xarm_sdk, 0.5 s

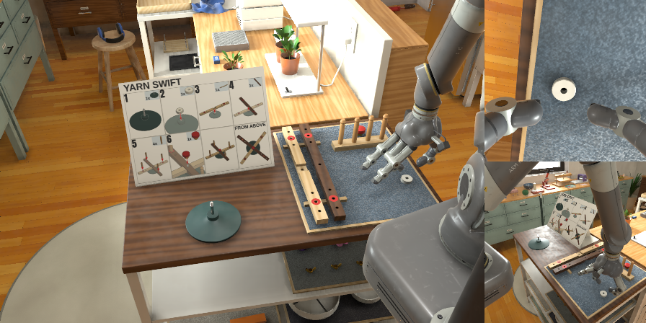R 482 -237 61, 0 1 -100, 8 100 1, 43, tips 0 -34 158, 30 124 157, 0 32 160, -30 124 157. Base. Camera -243 525 885, 73 -26 -64, -37 -93 -4
arm.set_servo_cartesian([482.0, -236.7, 60.9, 179.5, 0.0, 175.2])
arm.set_gripper_position(241)
arm.move_thumb(0.0, -34.4, 157.8)
arm.move_index(30.3, 124.3, 157.2)
arm.move_middle(0.0, 32.1, 159.7)
arm.move_ring(-30.3, 124.3, 157.2)
base.move(0.0, 0.0, 0.0)

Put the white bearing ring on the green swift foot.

arm.set_servo_cartesian([482.0, -234.2, 14.4, 179.5, -0.1, 175.2])
arm.set_gripper_position(243)
arm.move_thumb(0.0, -35.0, 157.2)
arm.move_index(30.3, 124.4, 157.0)
arm.move_middle(0.0, 32.5, 159.8)
arm.move_ring(-30.3, 124.5, 157.0)
